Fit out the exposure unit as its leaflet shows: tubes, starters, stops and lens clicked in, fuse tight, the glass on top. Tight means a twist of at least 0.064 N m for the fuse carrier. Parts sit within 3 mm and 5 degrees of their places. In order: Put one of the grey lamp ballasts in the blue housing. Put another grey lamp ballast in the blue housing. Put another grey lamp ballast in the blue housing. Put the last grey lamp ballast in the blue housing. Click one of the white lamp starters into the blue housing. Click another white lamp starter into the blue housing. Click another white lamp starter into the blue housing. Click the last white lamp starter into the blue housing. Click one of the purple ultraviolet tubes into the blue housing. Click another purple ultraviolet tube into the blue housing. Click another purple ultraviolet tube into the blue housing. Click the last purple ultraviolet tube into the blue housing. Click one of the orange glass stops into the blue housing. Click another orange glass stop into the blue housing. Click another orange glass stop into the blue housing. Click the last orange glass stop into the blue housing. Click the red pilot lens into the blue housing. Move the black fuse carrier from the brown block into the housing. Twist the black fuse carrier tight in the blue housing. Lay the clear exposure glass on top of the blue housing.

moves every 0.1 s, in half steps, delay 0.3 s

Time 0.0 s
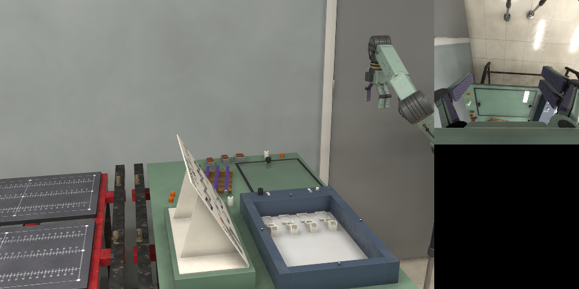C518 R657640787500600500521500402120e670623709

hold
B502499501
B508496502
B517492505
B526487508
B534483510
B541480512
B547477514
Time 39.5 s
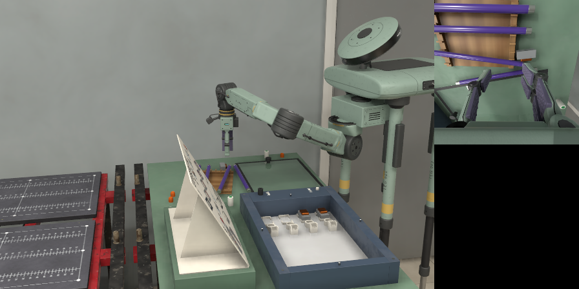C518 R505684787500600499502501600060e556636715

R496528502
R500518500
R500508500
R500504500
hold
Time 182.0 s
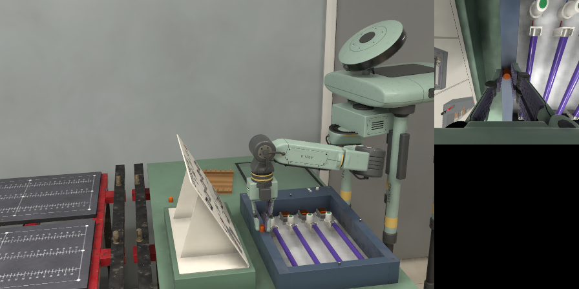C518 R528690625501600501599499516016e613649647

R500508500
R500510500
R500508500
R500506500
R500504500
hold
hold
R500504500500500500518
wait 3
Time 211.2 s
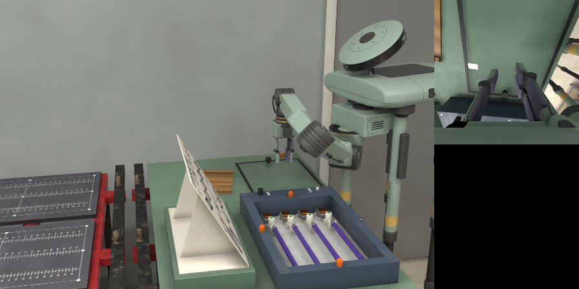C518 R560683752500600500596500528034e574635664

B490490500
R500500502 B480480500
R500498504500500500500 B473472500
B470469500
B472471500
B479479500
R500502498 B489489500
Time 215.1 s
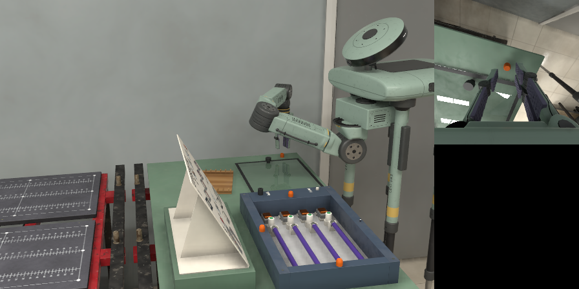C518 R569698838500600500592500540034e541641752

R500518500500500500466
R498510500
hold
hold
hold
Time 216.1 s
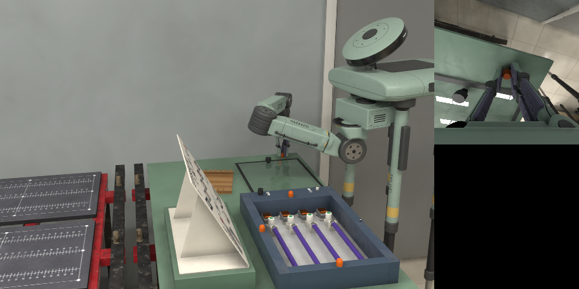C518 R569707838500600500592500540016e539644753

R500462500
R500478500
hold
hold
hold
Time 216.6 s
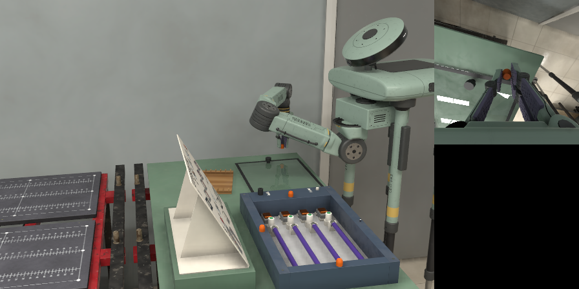C518 R569696838500600500592500540016e541639752

hold
R496480484
R494460462
R488452427500502500500e509500427
R484456399
R484466381500502498500
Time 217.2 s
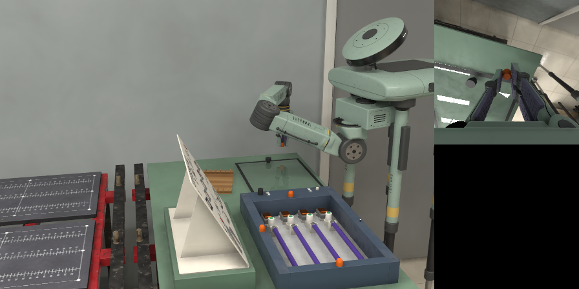C518 R569692836500600500592500540016e542638748

R487474373498504498500
R489480368
R490484368496504498500e557526373
R494486364498506498500e587510366
R498488363498506500500e611500368
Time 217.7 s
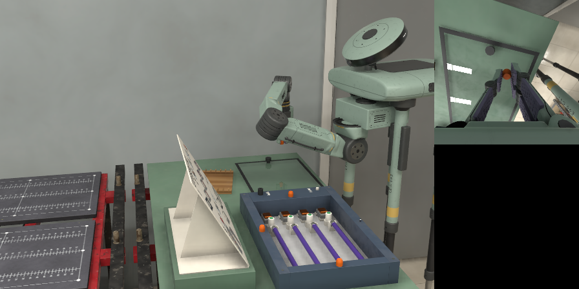C518 R565683811500600501593500538016e547641723

R502488367498506500500e628498378
R505492377e636496396
R504496423498502498500e591492444
hold
R500500498
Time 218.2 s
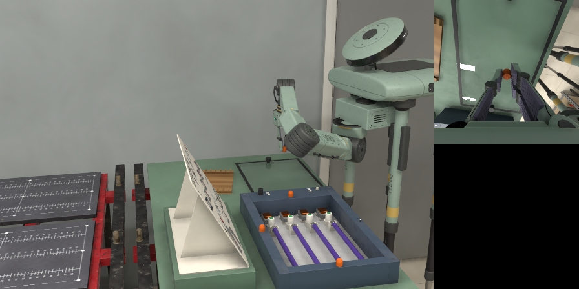C518 R564679772500600501594500533016e578645684

hold
hold
Re526472499
R498500500e552444499
Re565432503
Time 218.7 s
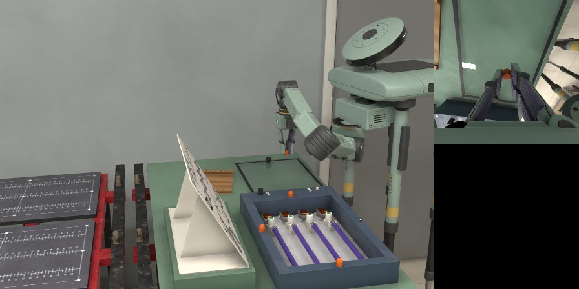C518 R565678766500600500595500533016e583644681

Re567434507
Re566438511
Re564440518
Re548456515
hold
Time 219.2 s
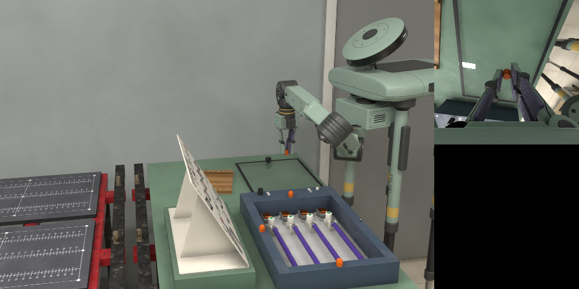C518 R565678766500600500595500533016e595631682

hold
R501500490500502500500
R507498447500504500500e501570454
R510498398500506500500e527614427
R513500370500506500500
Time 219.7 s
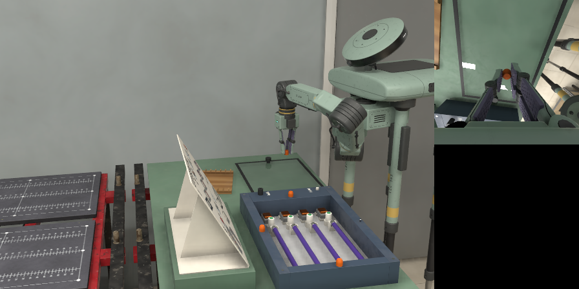C518 R565678765500600500595500532016e605623684

R519498367e617562460
R525496369496506498500e655516486
R527498367496506498500e660498508
R529498368498506500500e651494525
R533498368498506500500e636492536
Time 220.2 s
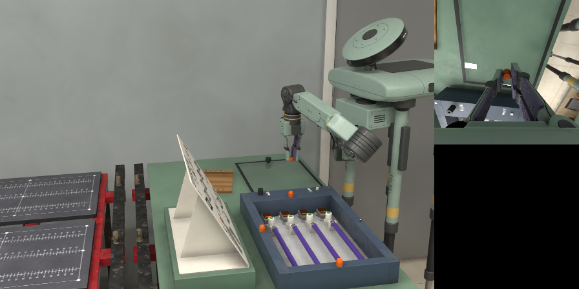C518 R567678741500600501596500529016e619644671

R537498372496506500500e615494540
R539502371496504500500e595498541
R541502375498504498500e579490542
R545500375498506498500e566492539
R548500378498506500500e554488539
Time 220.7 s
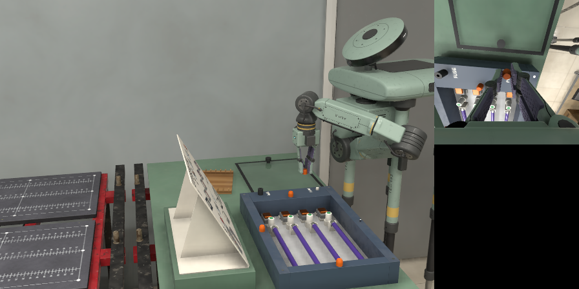C518 R575677706500600501597500523016e656644677

R554502376498504500500e543502528
R556504380498504498500e535494527
R558506381496504498500e526494521
R560506383496504500500e519504512
R563508387498504500500
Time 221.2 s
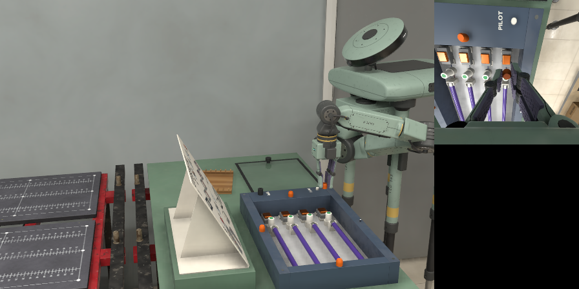C518 R587678674500600501598500519016e673643686

R558512400
R546516419e503490508
R529524449e503480512
R517528472
R505526489
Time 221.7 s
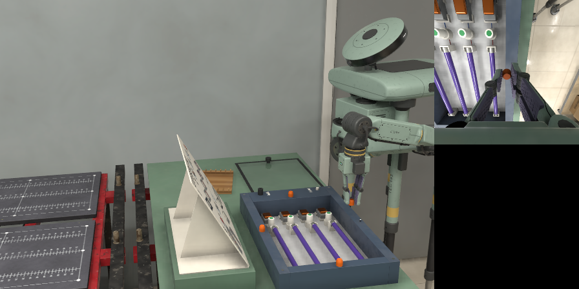C518 R604680643499600501599501515016e677645688

R502518496
R500508498
hold
R498500500500502500500
hold
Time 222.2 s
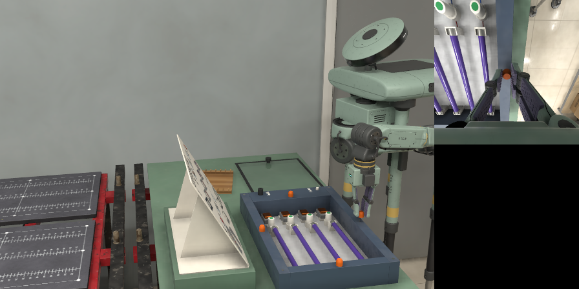C518 R607686637500600500599500515016e678645689

hold
hold
R498506500
R496512500
R496512502
R498508502
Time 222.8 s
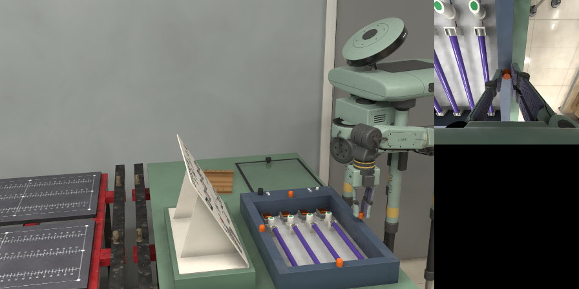C518 R607686637500600500599500515016e678646689

hold
R498506500
R498506498
R500506498
R500506500
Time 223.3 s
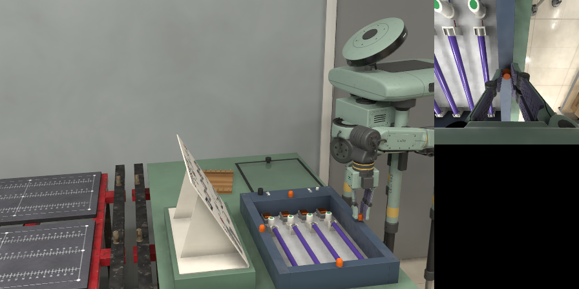C518 R606688637500600499599500515016e678646688

R500506502
hold
R498504502
R498508502
R498512502
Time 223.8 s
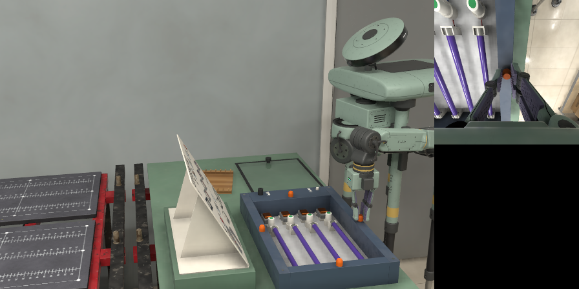C518 R607689637500600500599500515016e679647688

R498512502
R496510502
R496510502
R498510500
R498508500
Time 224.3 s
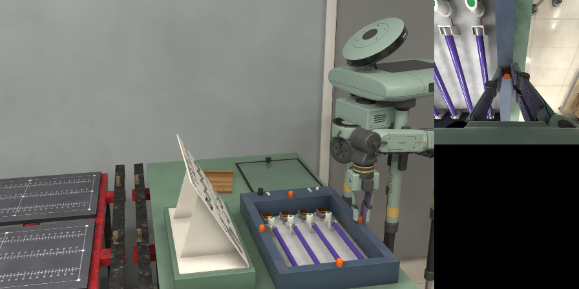C518 R607690637500600499599500515016e679647688

R496506502
hold
R496504502
hold
hold
R496504502502500500514
R496504502502500500505
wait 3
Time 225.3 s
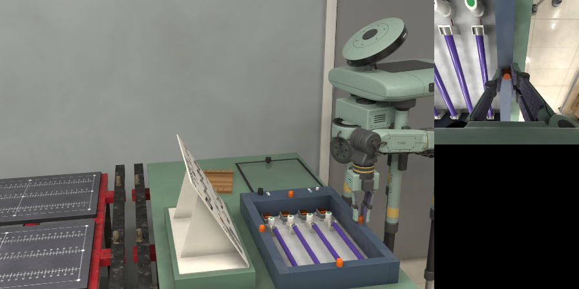C518 R607690637501600500599499515019e678647688

R500500500
R500498498500500500478
hold
hold
hold
hold
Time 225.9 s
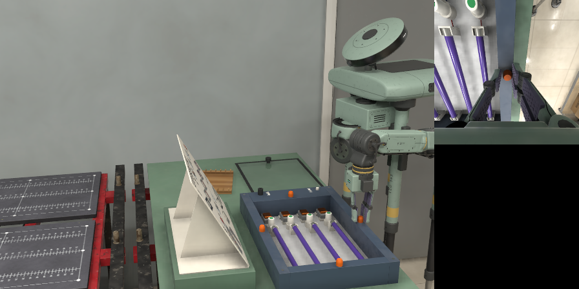C518 R607690637501600500599499515019e678647688

hold
R498500498
R498506498
R498508498
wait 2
R498504498
hold
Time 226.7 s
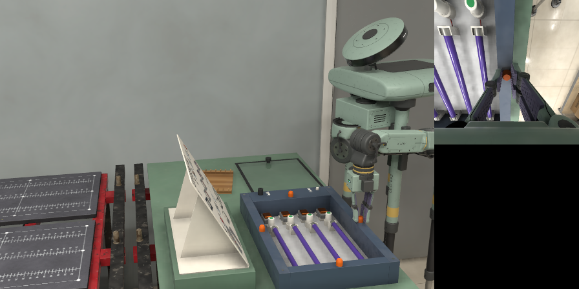C518 R607690637501600500599499515017e679647688

hold
R498502498498500502517
hold
R498502498500500500500
hold
R500500500
hold
R496490502
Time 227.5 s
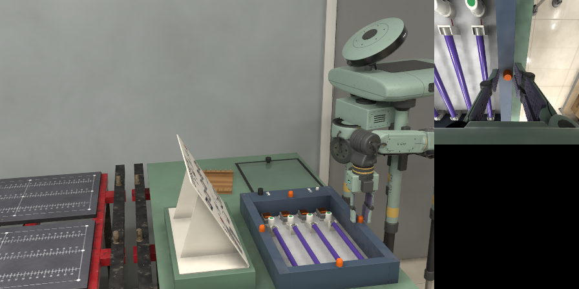C518 R606691637500600500599500515034e678648688

R490472505500498500500
R473464515500496500500
R447470528500492500500
R420480540500488500500
R399486551500484500500
R389490558500482500500
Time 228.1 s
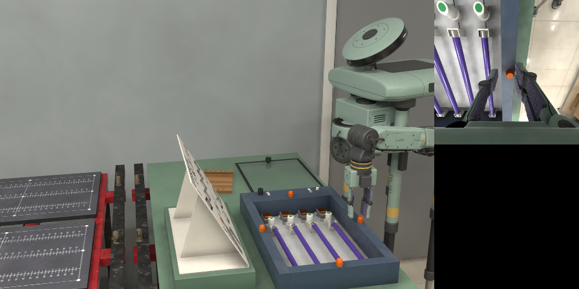C518 R602685639500600500599500517034e675644687

R387494558500478500500e428498461
R387496558500476502500
R389498558500476502500
R392498559500474500500e410502469
R393502557500474500500e406510469
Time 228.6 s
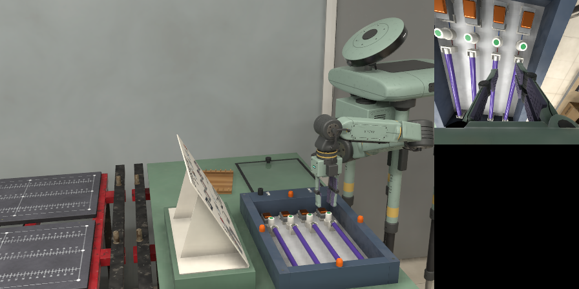C518 R578682652501600500595499531034e661640681

R387504558500474502500e402494482
R388502560500472502500
R386502562500472502500
R391506557500474502500e395500499
R391508555500476502500e391518499
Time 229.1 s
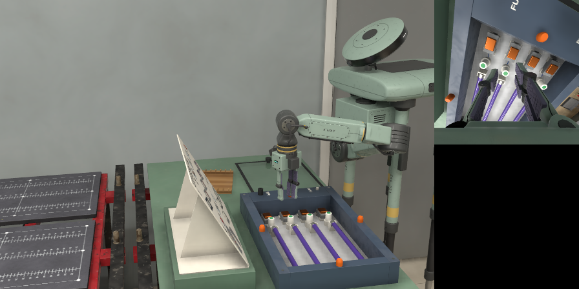C518 R546682669501600500584499555034e631637673

R387510556500476502500e388516509
R389516556498478502500
R393520555498480502500
R405528550500484502500
R422538540500488502500
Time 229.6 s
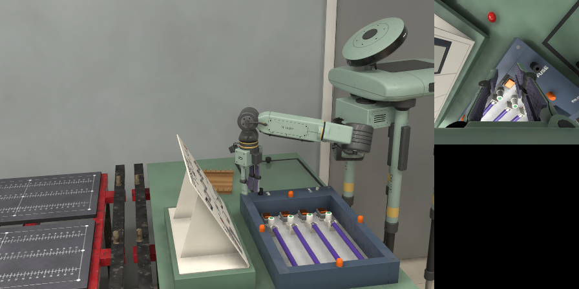C518 R516684685501600501569499573034e601639676

R446542526498492502500
R475540509498496502500
R492534501
R498526498
R500514500
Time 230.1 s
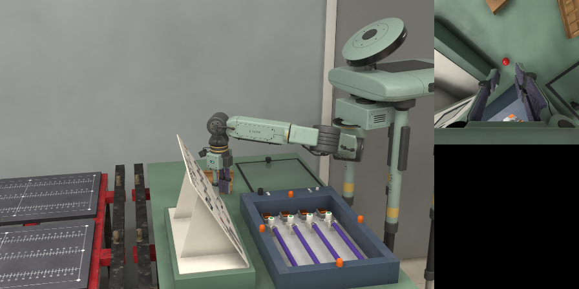C518 R496693695501600500560500580034e584643681

hold
hold
R500500498
hold
hold
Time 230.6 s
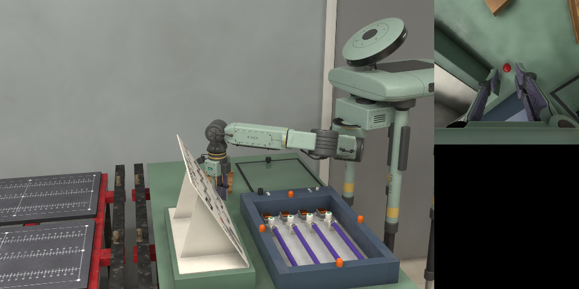C518 R495698696500600500560500580034e584644681

hold
R502516500
R502532500
R502540500
R502538500
R502530500
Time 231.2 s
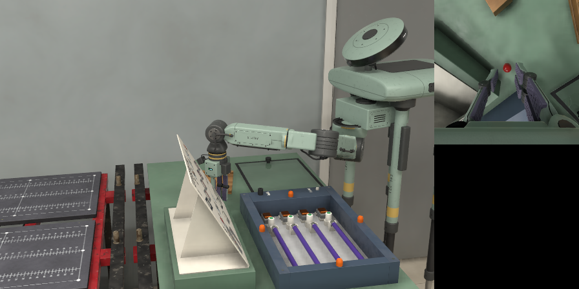C518 R496700695500600500560500580034e585646680

R500518498500500500466
R500510500
R500504500
hold
hold
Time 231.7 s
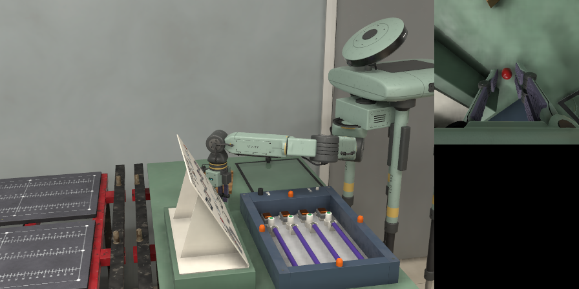C518 R496708695500600500560500580030e585649679

R500492500
R500480500
R500462500
R500448500
R500450500
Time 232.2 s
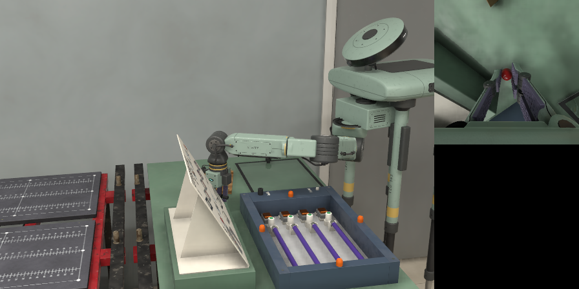C518 R496707695500600500560500580019e585648679

R500462500
R498480500
R500494500
R500500500
hold
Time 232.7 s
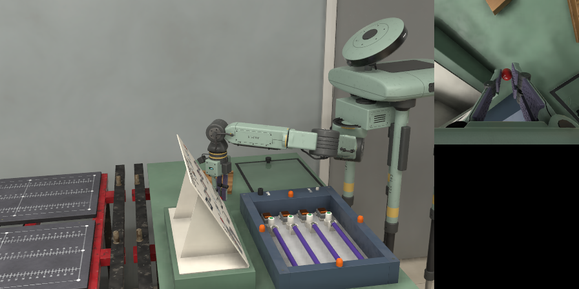C518 R496696695500600500560500580019e585644681

hold
R508476501500504500500
R522452502500508500500
R555438502500514500500
R583442506502520500500
R605452507502526500500
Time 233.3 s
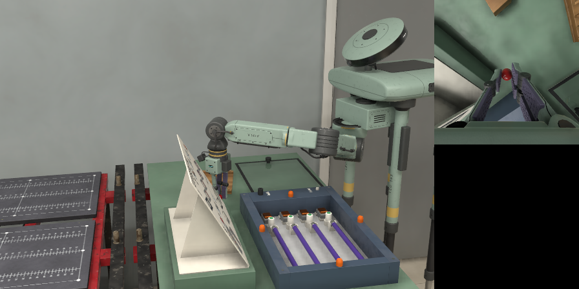C518 R496694695500600500560500580019e585643681

R618466510502530498500
R626478509500532496500
R626484509500534496500
R626492511502536498500
R628496511502538498500
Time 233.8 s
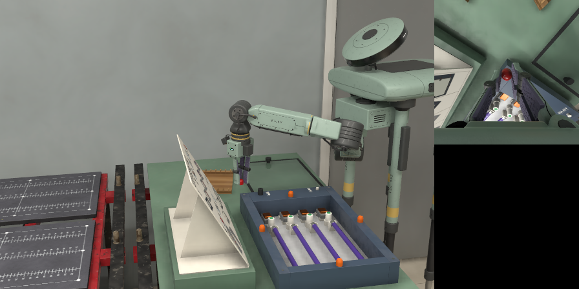C518 R518680697499600500575501566019e606636676

R628498509502536498500
R628500509502534496500
R628504509502532496500e620520518
R622508510502528498500e624510533
R605514509502522498500e615502544
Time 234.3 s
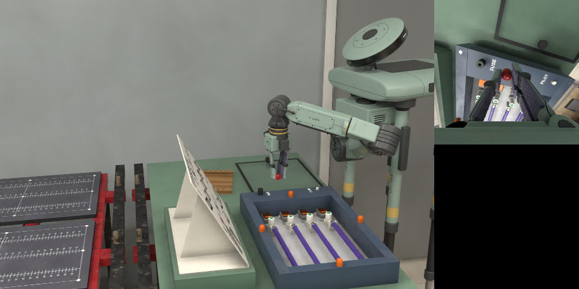C518 R555678700499600499593502536019e641643673

R587520507502516498500e595512541
R555526504502510498500e557518524
R526532503e532508517
R508528501e518488516
R502520500e512484515
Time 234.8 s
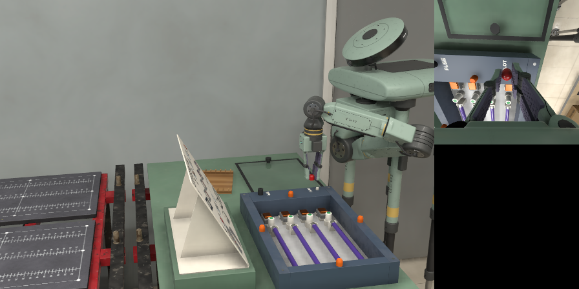C518 R581681702499600499598501517019e666645681

R500510500e505492508
R500504500500500500500e502498502
hold
hold
hold
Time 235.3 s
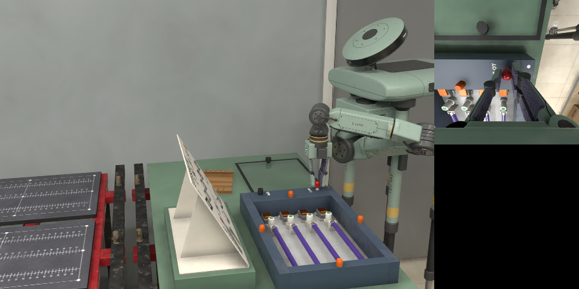C518 R584687702500600500599500515019e671644684

R500506500
R502510500
R502512500
R500508500
R498506500
hold
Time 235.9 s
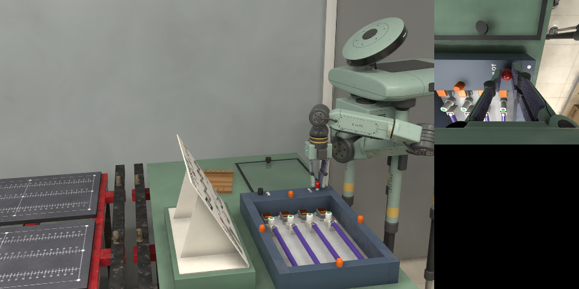C518 R585688702500600500599500515019e671644684

R500502498
hold
hold
R502502500
R500502502
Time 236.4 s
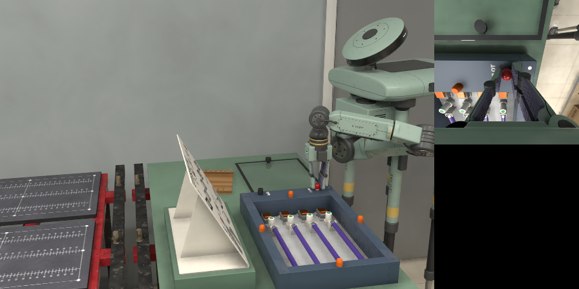C518 R585689702500600500599500515019e671645684

R498504502
R498506502
R500510500
R500510500
R500510500
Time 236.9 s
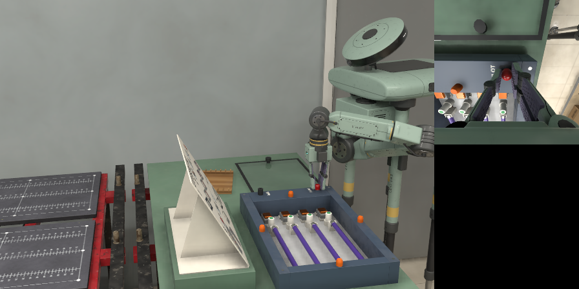C518 R585690702501600500599500515019e671645684

hold
R500510498
R500508500
R500506500
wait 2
R500506500500500500515
hold
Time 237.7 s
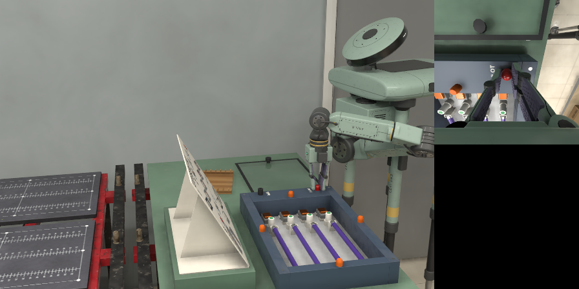C518 R585690702500600500599500515019e672646684

hold
hold
hold
hold
R498490500
R492468501500496500500
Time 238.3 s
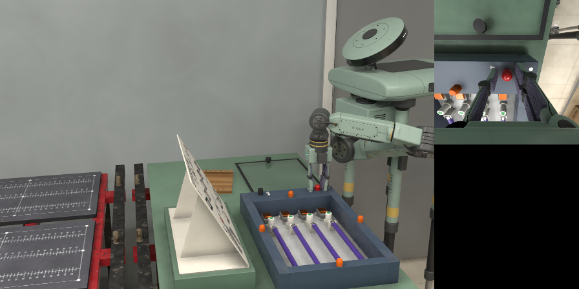C518 R585691702500600500599500515034e672646684

R470454503500488500500
R436456505500476500500e430452483
R402466506500462500500e394462465
R380476508500450500500e367476457
R368484511500442500500e355486461
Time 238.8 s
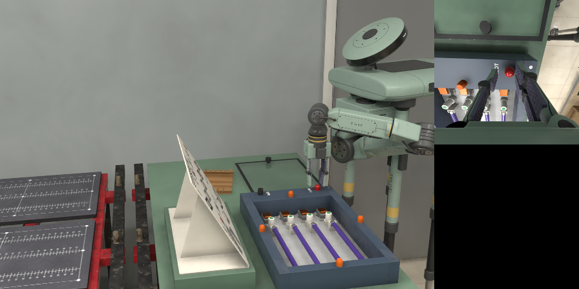C518 R582685702500600500598500519034e669642683

R366490512500434502500e357490475
R366494512498428502504e362496486
R370498511498426502500e367504496
R366500512498422502500e370500509
R366502510500420502500e375504517
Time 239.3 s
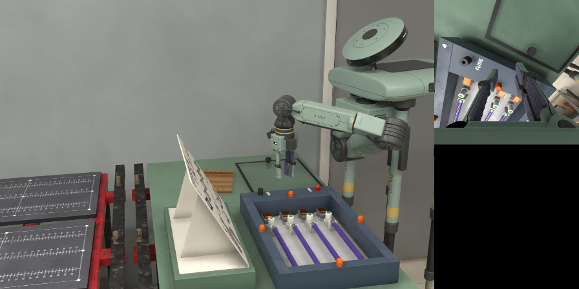C518 R551679705501600501579499561034e634635675

R368502510498420502500e382498530
R368504510498422502500e383504536
R368506510498424502500e384516542
R368512510498428502500e387518552
R370518507498432502500
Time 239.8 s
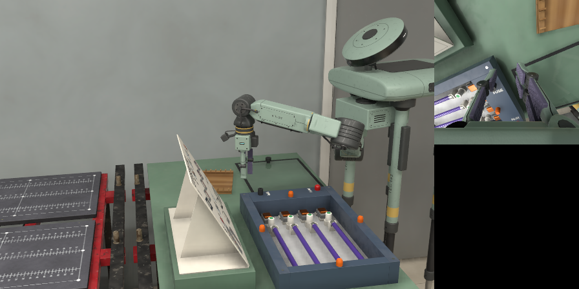C518 R517679708501600501520499598038e600635678

R372522507498438504500
R382530506498448504500
R400540506498460502500
R430546505498472502500
R464546502496484502500
